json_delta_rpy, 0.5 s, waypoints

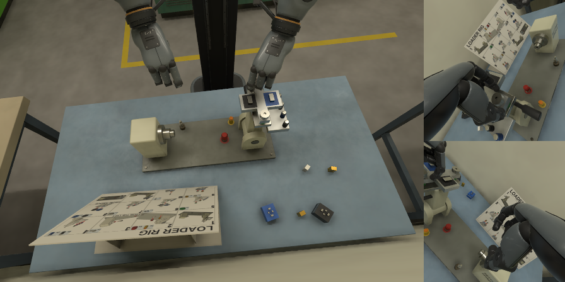R 500 -170 318, 0 0 -100, 97 26 0, 17, tips 17 23 107, 26 69 109, 6 44 75, -13 40 66. L 512 68 276, -1 1 -100, -83 55 1, 20, tips 17 -21 124, 26 -72 125, 6 -44 74, -13 -40 66. Base. Camera 881 -75 752, -40 -1 -92, 10 99 -5

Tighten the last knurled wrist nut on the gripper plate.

{"right": {"position": {"x": 0.4, "y": -0.6, "z": -0.5}, "rotation": {"roll": 0.0, "pitch": 0.1, "yaw": -0.1}, "grip": 0.17, "thumb": {"thumb_x": 0.1, "thumb_y": 0.2, "thumb_z": 0.1}, "index": {"index_x": -0.3, "index_y": -0.4, "index_z": -0.1}, "middle": {"middle_x": 0.0, "middle_y": 0.2, "middle_z": -0.5}, "ring": {"ring_x": -0.1, "ring_y": 0.0, "ring_z": 0.1}}, "left": {"position": {"x": -1.9, "y": -0.1, "z": 0.6}, "rotation": {"roll": -0.5, "pitch": -0.7, "yaw": 47.0}, "grip": 0.22, "thumb": {"thumb_x": 0.1, "thumb_y": 0.0, "thumb_z": 0.0}, "index": {"index_x": 0.0, "index_y": 0.1, "index_z": 0.0}, "middle": {"middle_x": 0.0, "middle_y": 0.0, "middle_z": 0.1}, "ring": {"ring_x": -0.1, "ring_y": 0.0, "ring_z": -0.1}}, "base": {"forward": 0.0, "left": 0.0, "turn_left": -0.1}}
